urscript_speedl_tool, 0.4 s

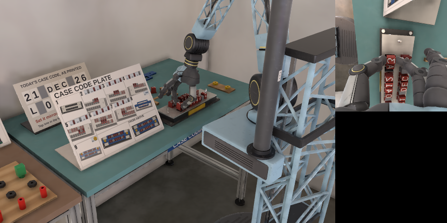R 54 755 1475, -24 97 -7, -72 -13 68, 19, tips 0 -23 175, 30 94 176, 0 19 178, -30 100 175. Base. Camera 830, 0 48 88, 100 0 0

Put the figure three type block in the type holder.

speedl(in_tool([-0.004, -0.006, 0.014, -0.02, -0.01, 0.02]), a=5)
rq_move(249)
set_thumb([0.000, 0.000, 0.000])
set_index([0.000, 0.000, 0.000])
set_middle([0.000, 0.000, 0.000])
set_ring([0.000, 0.000, 0.000])
set_base([0.000, 0.000, 0.000])
